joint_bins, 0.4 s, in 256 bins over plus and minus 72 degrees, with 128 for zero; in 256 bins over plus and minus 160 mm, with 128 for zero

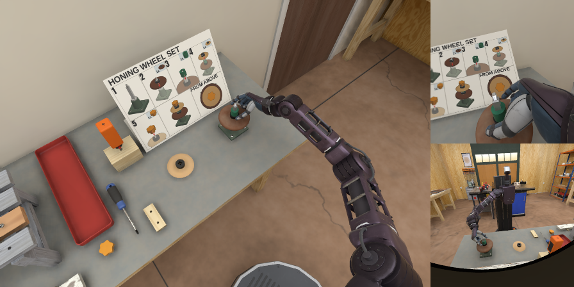R joints 31 60 -12 74 76 -44 46, 598 -438 118, 51 61 -61, 76 -65 -1, 38, tips 13 5 105, 13 74 106, 5 37 59, -8 34 53, -18 33 48. Torso joints 530. Base. Camera 317 49 846, 30 -39 -87, -80 -60 -1

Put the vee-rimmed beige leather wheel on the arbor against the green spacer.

131 132 128 138 125 122 139 120 128 128 128 128 128 128 128 128 129 128 128 130 128 128 130 128 128 128 128
